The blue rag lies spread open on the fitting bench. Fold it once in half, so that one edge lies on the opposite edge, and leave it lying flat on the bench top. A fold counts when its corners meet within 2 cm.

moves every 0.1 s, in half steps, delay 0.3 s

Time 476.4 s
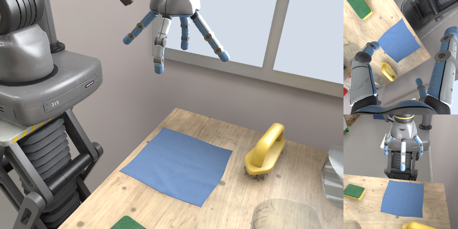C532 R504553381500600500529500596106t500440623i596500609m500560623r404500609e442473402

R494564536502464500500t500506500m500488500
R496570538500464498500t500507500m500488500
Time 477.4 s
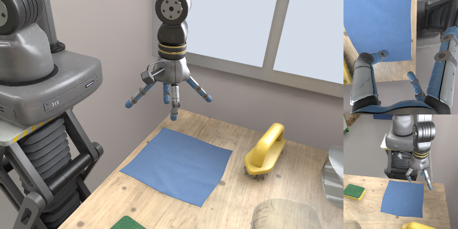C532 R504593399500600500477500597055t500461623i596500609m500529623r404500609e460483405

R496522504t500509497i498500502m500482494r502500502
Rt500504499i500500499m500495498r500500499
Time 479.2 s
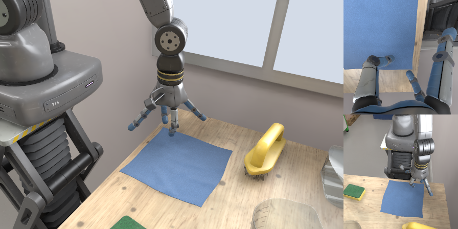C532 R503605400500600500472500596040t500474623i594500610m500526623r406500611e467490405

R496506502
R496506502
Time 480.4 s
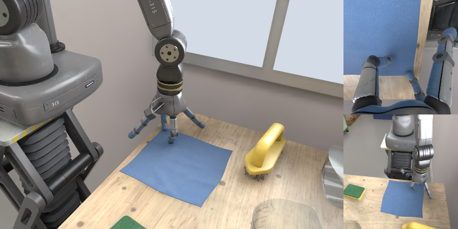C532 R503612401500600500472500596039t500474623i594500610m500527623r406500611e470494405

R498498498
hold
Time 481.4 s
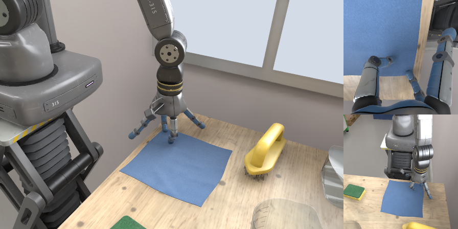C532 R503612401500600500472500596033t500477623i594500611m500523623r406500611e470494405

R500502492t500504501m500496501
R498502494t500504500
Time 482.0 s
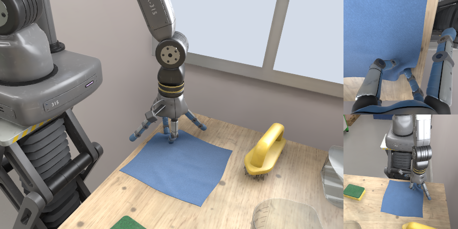C532 R504611399500600500472500596017t500486623i594500611m500517623r406500611e470494404

R498502494t500504500m500496500
R498502494t500504501m500496501
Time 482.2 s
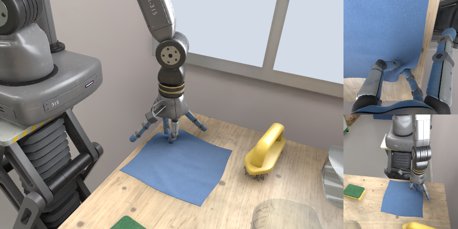C532 R504612398500600500472500596011t500490623i594500611m500514623r406500611e470494403

R498502494t500504501m500497501
Rt500504501m500496501
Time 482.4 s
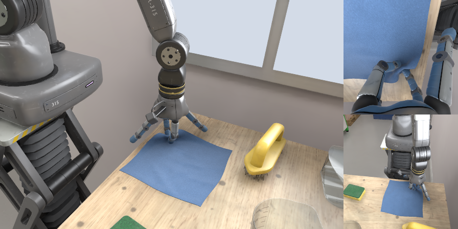C532 R505612397500600500472500596004t500493623i594500611m500511622r406500611e470495403

Rt500505500m500499500
Rt500503498m500496498
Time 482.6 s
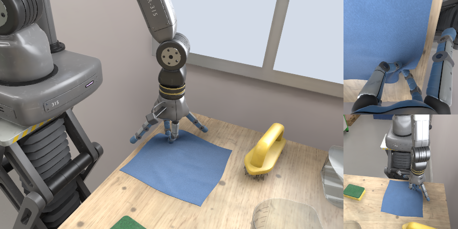C532 R505612397500600500472500596001t500495623i594500611m500509623r406500611e470495402

Rt500507496i501500499m500489495r500500499
Rt500508495i498500502m500487494r503500502
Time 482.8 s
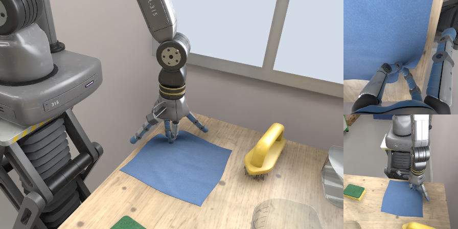C532 R505611396500600500472500596000t500496624i594500611m500510624r406500610e470494402

Ri496500503r504500503
Ri496500503r503500503
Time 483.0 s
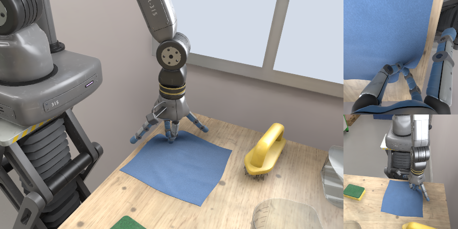C532 R505611396500600500472500596000t500497624i593500611m500510624r407500611e470494402

R498498498i496500503r501500501
R498494498i495500503
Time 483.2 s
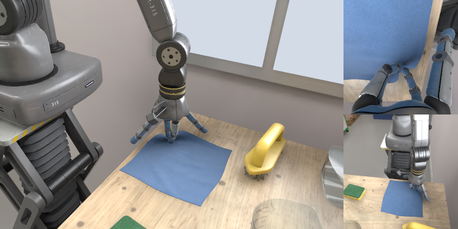C532 R505611396500600500472500596000t500496624i592500613m500509624r411500614e470494402

R498490498i495500503r501500501
R498482492
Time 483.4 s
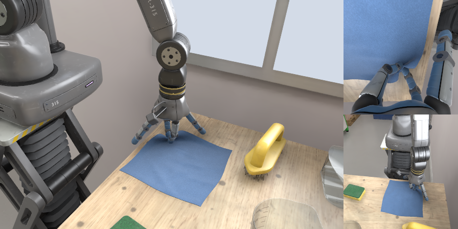C532 R505611396500600500472500596000t500496624i589500615m500509624r412500615e470494402

R501478486i495500503
R501482488i495500503
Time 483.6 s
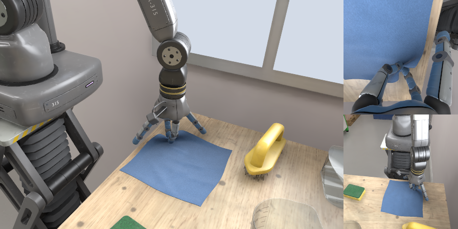C532 R505610396500600500472500596000t500496624i586500617m500509624r412500615e470494402

hold
hold
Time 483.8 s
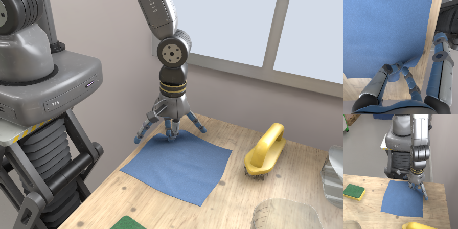C532 R505608394500600500472500596000t500496624i583500618m500509624r413500616e469493402

hold
hold
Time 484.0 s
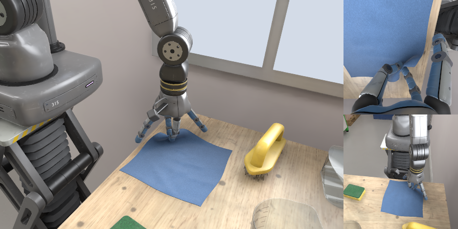C532 R505608394500600500472500596000t500496624i580500620m500509624r413500616e468492401

Ri499500500
R496498502
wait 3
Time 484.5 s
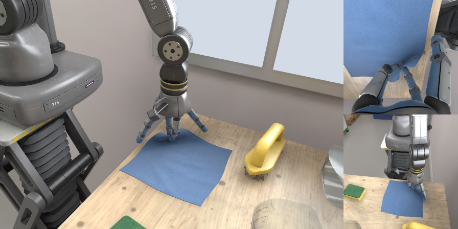C532 R505608394500600500472500596000t500496624i579500620m500509624r413500616e468492402

R503492484500502500500
R508486468500506500500
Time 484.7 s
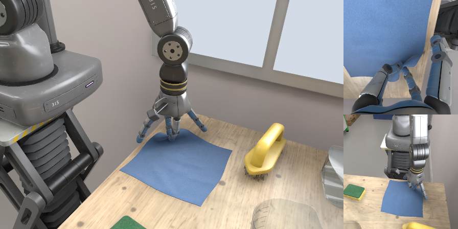C532 R505608395500600500472500596000t500496624i579500620m500509624r413500616e468492402

R509484456500510500500
R509486448500512500500
R505492446500516500500
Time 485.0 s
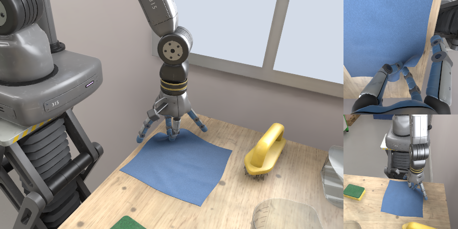C532 R506607392500600500473500596000t500496624i579500620m500509624r413500616e468492400

R499496446500518500500
R493498445500520500500
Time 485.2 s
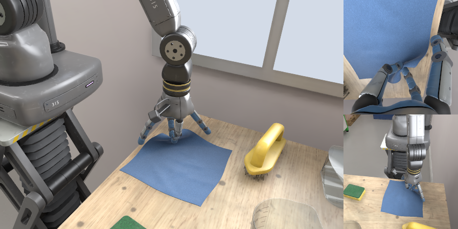C532 R507605388500600500477500597000t500496624i579500620m500509624r413500616e468493397

R489498445498520500500
R481498449498520500500
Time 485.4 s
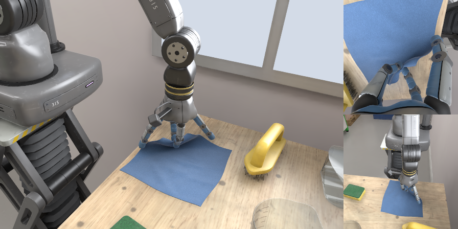C532 R508605382500600500483500599000t500496624i579500620m500509624r413500616e467493394

R473498454500520500500
R466498462500522500500
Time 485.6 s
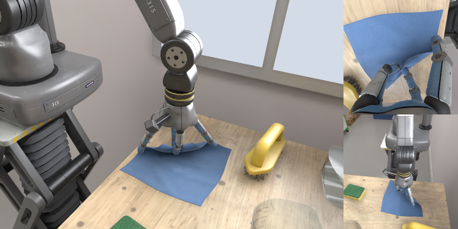C532 R507605376500600500491499600000t500496624i579500620m500509624r413500616e467494391

R462498470498524500500
R459498480498524500500
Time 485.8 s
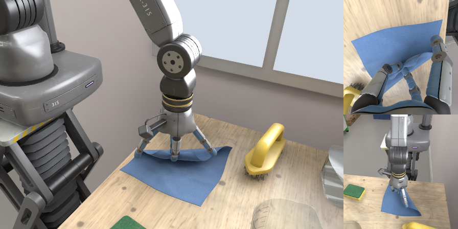C532 R505605370500600500498500600000t500496624i579500620m500509624r413500616e465494388

R457498487500524500500m500489494
R458500495500522500500
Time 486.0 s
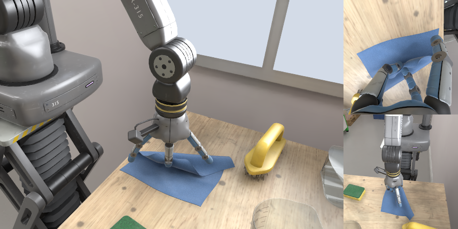C532 R501605367500600500507500600000t500496624i579500620m500509624r413500616e463493386

R464500502500520500500
R471504514500518502500
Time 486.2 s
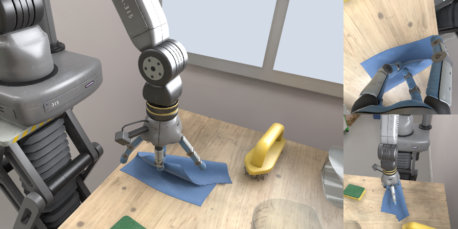C532 R497605365500600500516500599000t500496624i579500620m500509624r413500616e461492385

R479506523500516502500
R489508523500512500500
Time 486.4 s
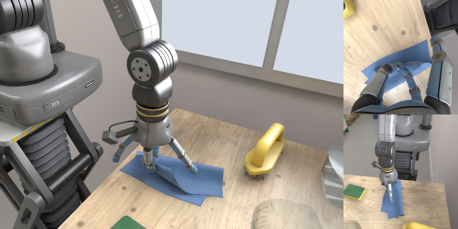C532 R493605364500600500524500597000t500496624i579500620m500509624r413500616e460490385

R495508524500510500500
R501508520500506500500
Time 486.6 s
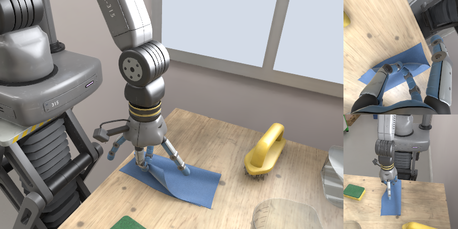C532 R490606367499600500531500595000t500496624i579500620m500509624r413500616e460490385

R503508516500504500500
R501504510
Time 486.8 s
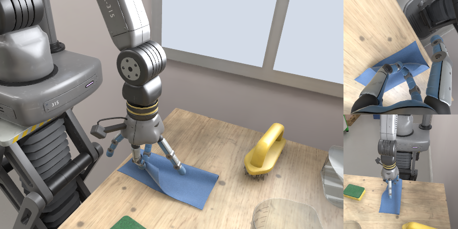C532 R490607370499600500535500594000t500496624i579500620m500509624r413500616e461490386

hold
hold
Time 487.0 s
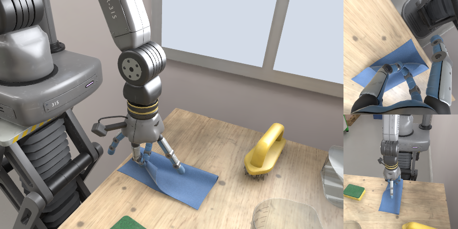C532 R490608371499600500536500593000t500496624i579500620m500509624r413500616e462491387

hold
Rt500507496i501500500m500490495
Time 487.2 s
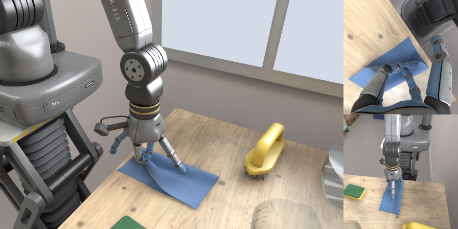C532 R490609372499600500537500593000t500496624i579500620m500509624r413500616e462491387

Rt500500498i507500496m500496497r497500497
Rt500491499i511500493m500505499r496500497
Rt500486499i511500493m500509499r494500496
Ri510500493m500510500r492500493
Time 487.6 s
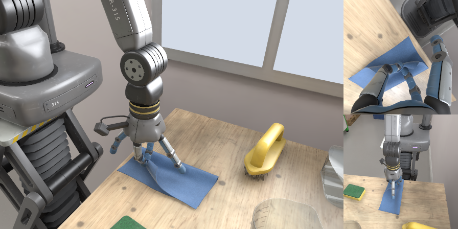C532 R490609372499600500537500593000t500496624i580500620m500509624r413500616e462491387

Rt500493500i508500494r495500496
Rm500503501
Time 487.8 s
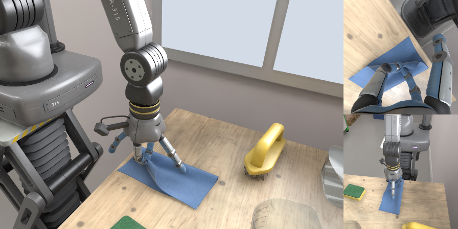C532 R490609372499600500537500593004t500492623i586500616m500509623r410500614e462491387

hold
R498496500r498500498
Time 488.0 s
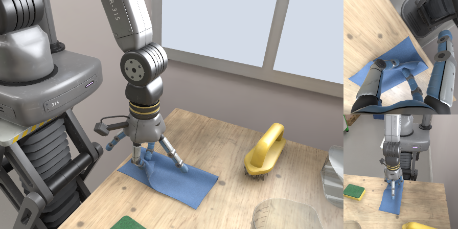C532 R490609372499600500537500593021t500483623i593500611m500517623r407500612e462491387

hold
R498492500r499500499
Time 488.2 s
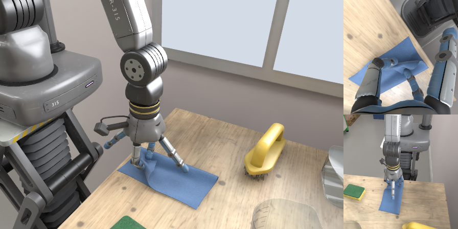C532 R490609372499600500537500593023t500482623i596500609m500518623r405500610e462491387

R500488500r497500498
R502482502
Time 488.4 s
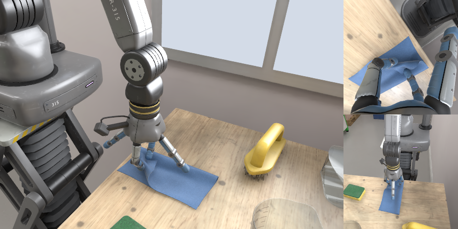C532 R490608372499600500537500593022t500482623i596500609m500518624r406500610e462491387

R506476502r498500498
R508470502
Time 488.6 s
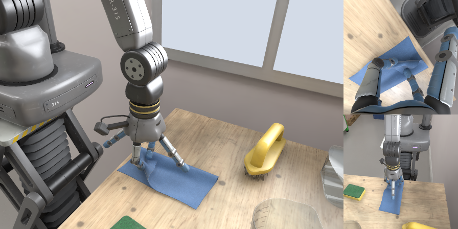C532 R491607372499600500537500593022t500482623i596500609m500518624r405500610e461490388

R508460502
R506446502
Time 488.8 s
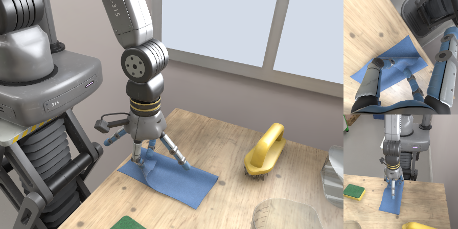C532 R491606372499600500537500593022t500482623i596500609m500518624r404500609e460489389

R506432502
R504426502
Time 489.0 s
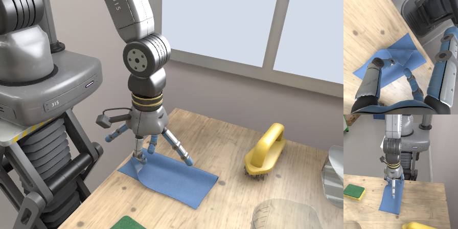C532 R493601372499600500537500593022t500482623i596500609m500518624r404500608e459487390

R500430502
R498440500
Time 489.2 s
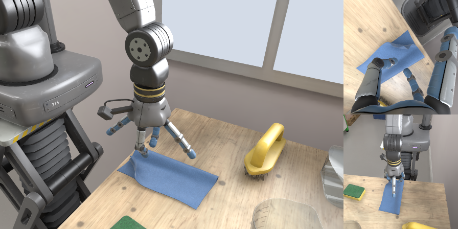C532 R494594373499600500537500593022t500482623i596500609m500518624r404500608e455483392

R498454500
R498470500
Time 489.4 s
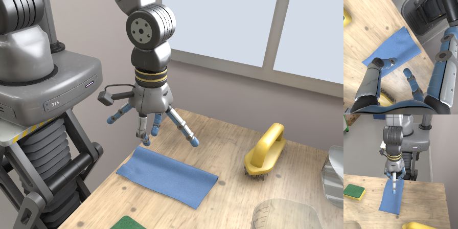C532 R494587373499600500537500593022t500482623i596500609m500518624r404500608e451480394

R498484500
hold
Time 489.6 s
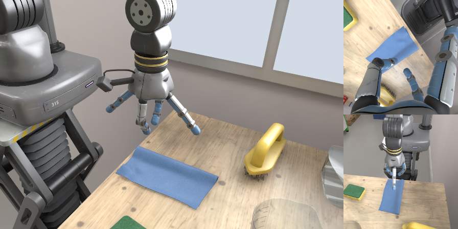C532 R494582373499600500537500593022t500482623i596500609m500518624r404500608e449478396

hold
hold
